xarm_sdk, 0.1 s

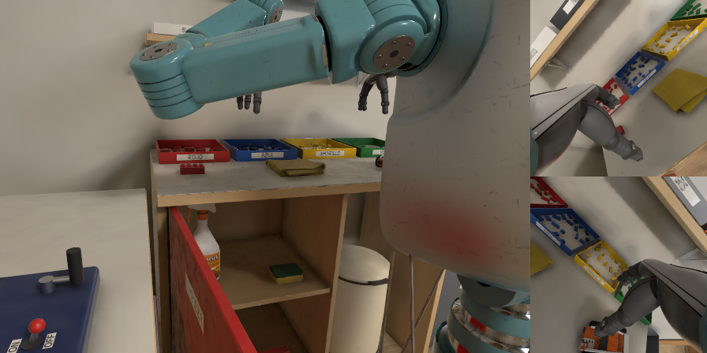R 555 -107 947, 0 0 -100, 100 3 0, 92, tips 15 -7 124, 21 99 125, 4 101 125. L 479 304 950, 0 0 -100, -100 3 0, 92, tips 15 7 124, 21 -99 125, 4 -101 125. Camera -318 554 1013, 90 -34 -27, -34 -94 5
right.set_servo_cartesian([554.6, -107.5, 946.7, -180.0, 0.0, 92.0])
right.set_gripper_position(813)
right.move_thumb(15.2, -6.7, 124.2)
right.move_index(21.1, 99.4, 125.5)
right.move_middle(4.1, 100.9, 125.3)
left.set_servo_cartesian([478.5, 304.4, 949.9, -179.8, 0.0, -91.6])
left.set_gripper_position(812)
left.move_thumb(15.3, 6.7, 124.2)
left.move_index(21.1, -99.5, 125.5)
left.move_middle(4.2, -100.6, 125.3)

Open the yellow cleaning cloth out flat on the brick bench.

right.set_servo_cartesian([552.1, -72.5, 930.7, -180.0, 0.0, 98.5])
right.set_gripper_position(641)
right.move_thumb(15.2, 5.3, 124.2)
right.move_index(21.1, 87.4, 125.5)
right.move_middle(4.1, 88.9, 125.3)
left.set_servo_cartesian([475.7, 307.9, 937.0, -178.1, -0.7, -98.1])
left.set_gripper_position(635)
left.move_thumb(15.3, -6.3, 124.2)
left.move_index(21.1, -87.5, 125.5)
left.move_middle(4.1, -88.6, 125.3)
